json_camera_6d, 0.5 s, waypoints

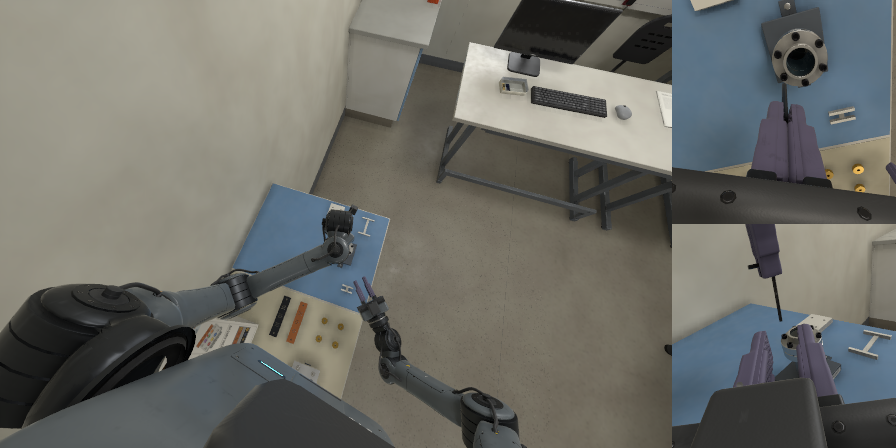R 88 209 808, -41 -86 30, 91 -38 13, 24. L 10 65 823, 0 33 94, 73 65 -23, 4. Base. Camera 1013, 0 -33 -94
{"right": {"position": [0.088, 0.209, 0.808], "rotation": [0.001, -0.330, -0.944, 0.914, -0.382, 0.135], "gripper": 0.024}, "left": {"position": [0.010, 0.065, 0.823], "rotation": [0.687, -0.686, 0.239, 0.727, 0.648, -0.230], "gripper": 0.004}, "base": [0.000, 0.000, 0.000]}

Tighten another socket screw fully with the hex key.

{"right": {"position": [0.088, 0.209, 0.808], "rotation": [0.001, -0.330, -0.944, 0.914, -0.382, 0.135], "gripper": 0.024}, "left": {"position": [0.011, 0.069, 0.830], "rotation": [0.681, -0.692, 0.241, 0.733, 0.642, -0.228], "gripper": 0.000}, "base": [0.000, 0.000, 0.000]}
